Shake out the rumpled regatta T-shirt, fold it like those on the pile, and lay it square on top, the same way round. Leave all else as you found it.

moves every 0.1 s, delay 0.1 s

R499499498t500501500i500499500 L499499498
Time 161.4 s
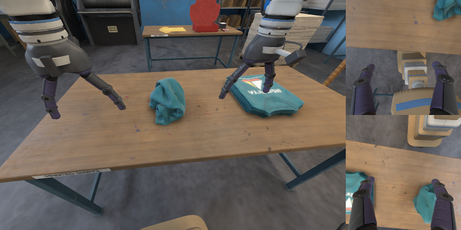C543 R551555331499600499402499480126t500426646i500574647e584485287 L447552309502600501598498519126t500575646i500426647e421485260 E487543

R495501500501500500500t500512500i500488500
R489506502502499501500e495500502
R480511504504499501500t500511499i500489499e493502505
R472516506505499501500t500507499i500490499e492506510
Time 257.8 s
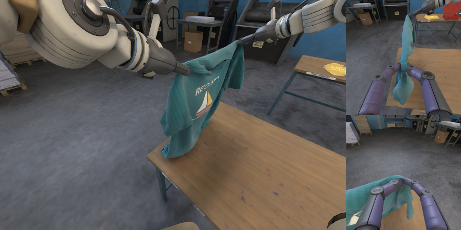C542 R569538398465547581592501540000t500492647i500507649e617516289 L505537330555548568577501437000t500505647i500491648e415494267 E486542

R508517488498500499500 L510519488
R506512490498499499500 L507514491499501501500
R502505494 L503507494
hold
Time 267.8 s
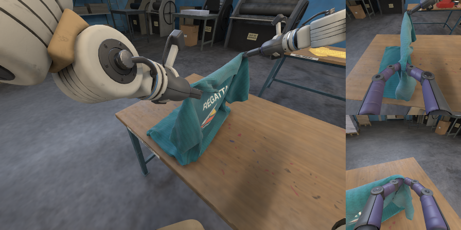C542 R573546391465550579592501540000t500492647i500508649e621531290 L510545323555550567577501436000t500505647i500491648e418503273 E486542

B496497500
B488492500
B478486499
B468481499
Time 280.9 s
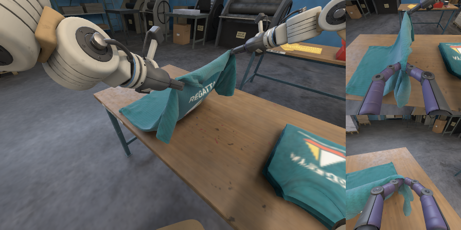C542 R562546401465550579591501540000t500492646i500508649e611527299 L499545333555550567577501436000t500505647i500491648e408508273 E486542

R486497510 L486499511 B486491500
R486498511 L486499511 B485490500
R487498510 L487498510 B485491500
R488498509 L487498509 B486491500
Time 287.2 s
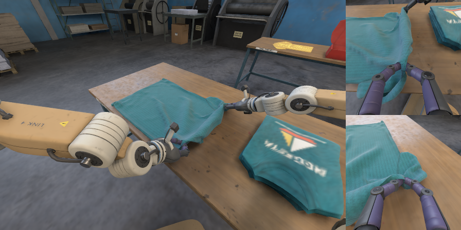C542 R570606384472561575594500535000t500493646i500508649e622541289 L507599317553562558573501432000t500505647i500491648e417537284 E486542

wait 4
R500498499
L500499499
hold
hold
hold
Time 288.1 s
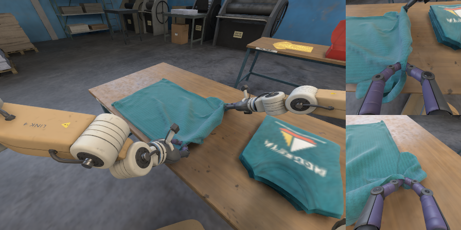C542 R570606384472561575594500535000t500493646i500508649e622541289 L507599317553562557573501432000t500505647i500491648e417537284 E486542

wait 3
R504498497 L504499495500501500500
R510498494 L508501491
R515500491499500500500 L513504488500502500500
R518502490 L514506487500502500500
R516502491499500500500 L513508488499502500500
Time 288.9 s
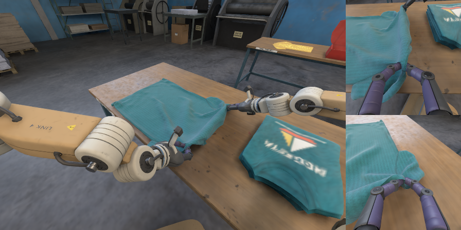C542 R575607381472561574594501535000t500493646i500508649e625542285 L511601314554563556572501430000t500505647i500491648e422538285 E486542

R513503493499501499500 L510509491499502500500
R507504496 L506510494499502501500
R503505497 L502511496
R500508498499500500500 L500513498499501501500
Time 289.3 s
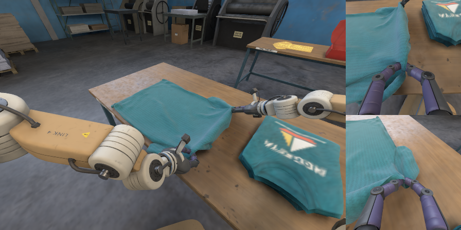C542 R579609379473562574594500534000t500493646i500508649e627542283 L515605311555564554570500428000t500505647i500491648e425541285 E486542

R499511499 L499514499
R497513501 L497516501499500501500
R496515501499500499500 L496517502
R495514502 L496515503499500501500
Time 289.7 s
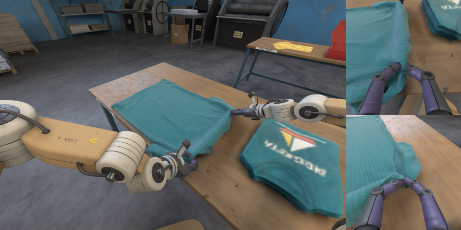C542 R579615380473563573594501534000t500493646i500508649e625544286 L515613312554565553570500428000t500505647i500491648e424546285 E486542

R495511502 L496511503
R497505501 L497506501
hold
hold
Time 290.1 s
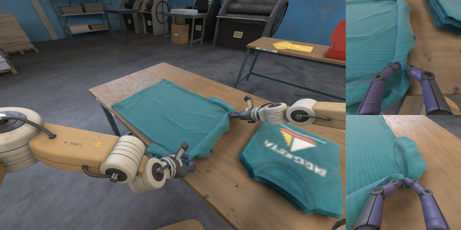C542 R578619381474564572594500534000t500493646i500508649e623545288 L514617313554566552570500428000t500505647i500491648e424548284 E486542

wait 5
Rt500519489i500468480 Lt500481488i500531481
Rt500501496i500491492 Lt500500496i500509493
Rt500485499i500513497 Lt500517499i500488498
Rt500481500i500519498 Lt500520500i500483499
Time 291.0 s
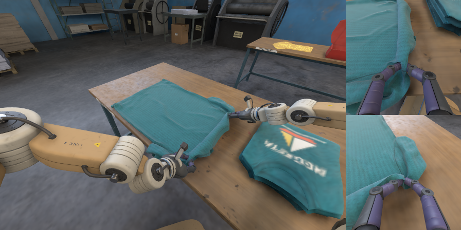C542 R578619381474564572594500534002t500489644i500508646e623545288 L514617313554566552569500428002t500510645i500491645e424548284 E486542

Rt500480501i500522500 Lt500520501i500480501
Rt500492501i500512501 Lt500508500i500489501
Ri500504501 L500499499i500497501
Rt500502500i500497500
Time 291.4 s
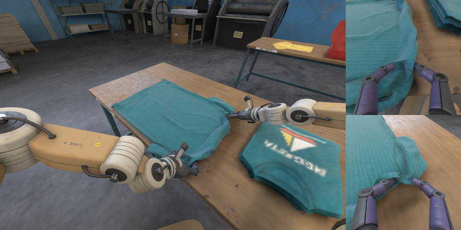C542 R578619381474564572594500534037t500473646i500527647e623545288 L514617313554566552569500428037t500527646i500474647e424548284 E486542

Rt500506498i500489497 Lt500499500i500501500
Rt500511497i500482495
Rt500508498i500487497
Rt500504500i500495500
Ri500501502
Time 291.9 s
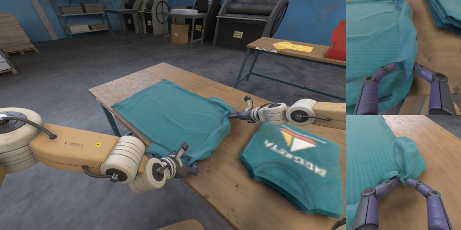C542 R578619381474564572594500534013t500482644i500512643e623545288 L514617313554566552569500428035t500526646i500475647e424548284 E486542

Rt500500501i500503502
Rt500500501
Ri500502501
Rt500499501i500502501 L499498498
R501492492 L497490496
R504486483 L495480493
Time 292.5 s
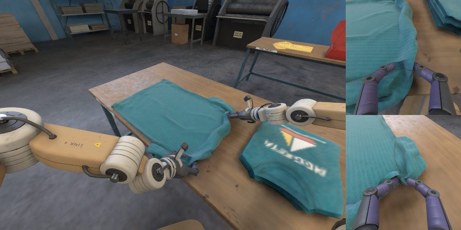C542 R578618380474564572594500534017t500481645i500515646e624545287 L514616312554566552569500428035t500526646i500475646e423547284 E486542

R506479478 L492471491
R507475479t500497501i500505501 L490468492499499501500
R505473485t500493501i500510501 L485469499498497501500
R503475491t500493500 L479473508498496502500
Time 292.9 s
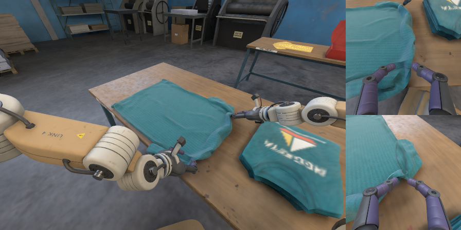C542 R581609372474564573594500534024t500478646i500519646e630543278 L509604310553567552571500429035t500526646i500475646e421538285 E486542

R501477496 L471477518498496502500
R501479497 L465478525498496503500
R500479497 L460478528497495503500
R500480496 L456479529497495502500
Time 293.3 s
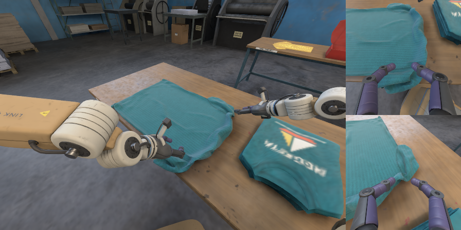C542 R581601371474564572594500534035t500474646i500525647e631542275 L496595320547570553575500434035t500526646i500475646e410530282 E486542

R500481497 L457481528498496502500
R500482498 L461484526498496502500
R499483498 L464486522498494502500
R497483497499500500500 L464488518498492501500
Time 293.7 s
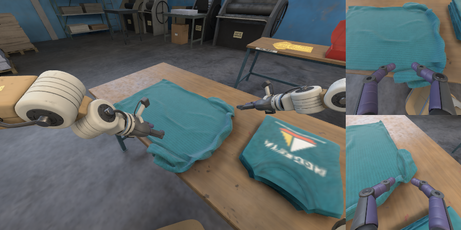C542 R582594370474564573594500534035t500474646i500525647e632541273 L479589332542573554579500439035t500526646i500475646e399526277 E486542

R494483497 L463488513498491501500
R491483498498501499500 L461488510498490501500
R489484497 L462487506498490501500
R488484497499501499500 L461487503498490501500
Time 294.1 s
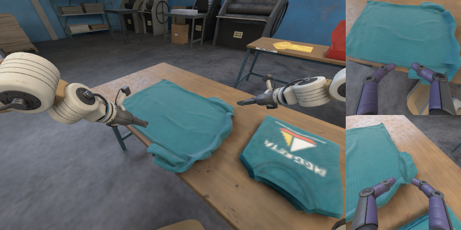C542 R579588370475565571594501533035t500474646i500525647e631539276 L463584337533575556587499450035t500526646i500475646e392523273 E486542

R486485497498500499500e493488512 L460487499498490501500e485488486
R485485498 L459486497498490501500
R482485498498501499500 L455486495498490502500
R480488498 L455488493497490501500
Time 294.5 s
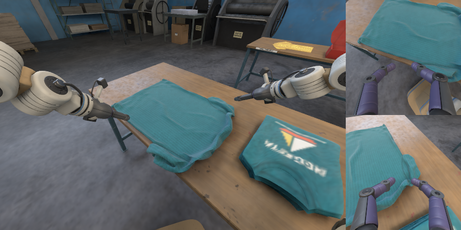C542 R573582369476567570595500533035t500474646i500525647e628534280 L446579337524578558593499463035t500526646i500475646e385518266 E486542

R477488499 L452490491497490501500
R475488500499501499500 L450491489498490501500
R473487499498501499500 L450492487498491501500
R471486499 L451492486498491501500
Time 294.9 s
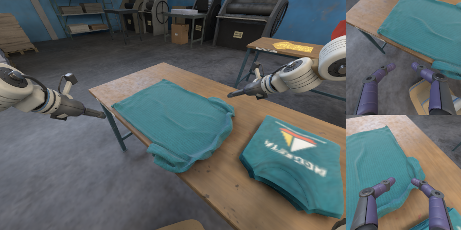C542 R563578369477569569595500531035t500474646i500525647e622529288 L426576333515580559597499476035t500526646i500475646e375517256 E486542

R474489498498500500500 L458493486498491501500
R480492499 L468495487498493501500
R489495499 L482497492499496501500
R496497499
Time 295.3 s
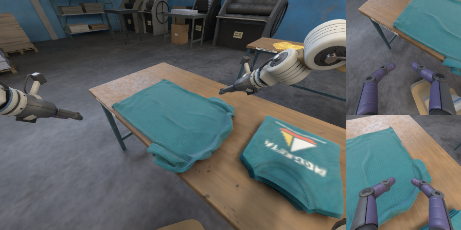C542 R555575369477570568595501531035t500474646i500525647e617525294 L412574329509581558599499486035t500526646i500475646e370518249 E486542

hold
hold
hold
hold
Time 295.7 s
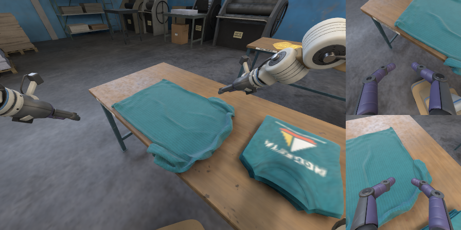C542 R555575369477570568595501531035t500474646i500525647e617525294 L412574329509581558599500486035t500526646i500475646e370518249 E486542

hold
R500499499
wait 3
B501503497
B504508490
B508515482
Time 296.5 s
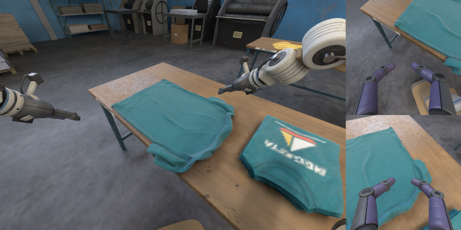C542 R555575370477570568595501531035t500474646i500525647e616525294 L411574329508581558599500486035t500526646i500475646e370518249 E486542

B512522473
B516530464
B519536457
L499499498 B523542449
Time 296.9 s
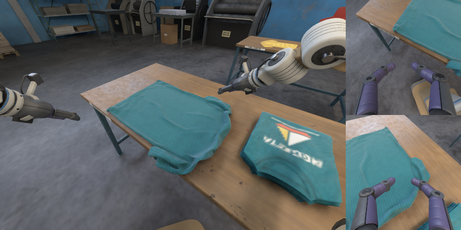C542 R554575370477570568595501531035t500474646i500525647e616525294 L411574329508581558599500486035t500526646i500475646e370518249 E486542

B526547443
R500499499 B529552437
B531555432
B534559427
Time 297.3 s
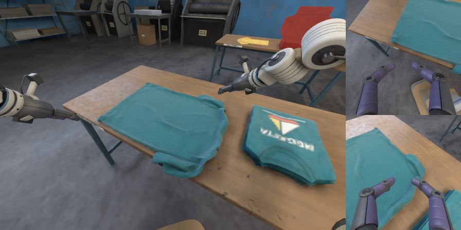C542 R555575370477570568595501531035t500474646i500525647e616525294 L411574329508581558599500486035t500526646i500475646e370518249 E486542

B536561425
B538564421
B537564421
B538566419
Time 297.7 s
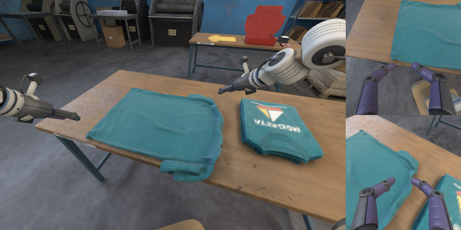C542 R555575370477570568595501531035t500474646i500525647e617525294 L411574329509581558599500486035t500526646i500475646e370518249 E486542

B537563423
B537563422
B535561425
B533558429
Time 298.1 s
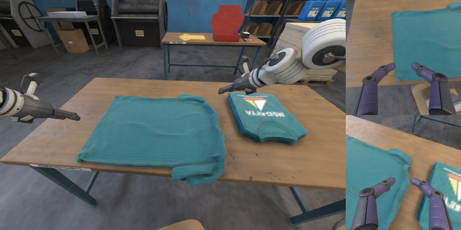C542 R555575370477570568595501531035t500474646i500525647e617525294 L411575329509581558599500486035t500526646i500475646e371518249 E486542

B532555432
B529550438
B526546444
B522540451
